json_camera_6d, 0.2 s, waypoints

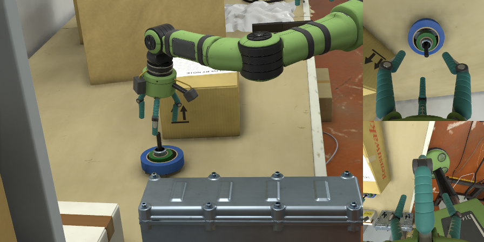R 377 -349 1758, 9 90 42, 79 -32 52, 102. L -62 3 1539, -6 86 51, -8 51 -86, 84. Camera 770, -9 -90 -42
{"right": {"position": [0.377, -0.349, 1.758], "rotation": [-0.604, -0.286, 0.744, 0.792, -0.322, 0.519], "gripper": 0.102}, "left": {"position": [-0.062, 0.003, 1.539], "rotation": [0.995, 0.093, -0.033, -0.076, 0.509, -0.858], "gripper": 0.084}}

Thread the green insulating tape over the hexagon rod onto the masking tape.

{"right": {"position": [0.377, -0.349, 1.758], "rotation": [-0.604, -0.287, 0.743, 0.792, -0.321, 0.519], "gripper": 0.102}, "left": {"position": [-0.028, -0.019, 1.526], "rotation": [0.995, 0.088, -0.037, -0.077, 0.511, -0.856], "gripper": 0.084}}
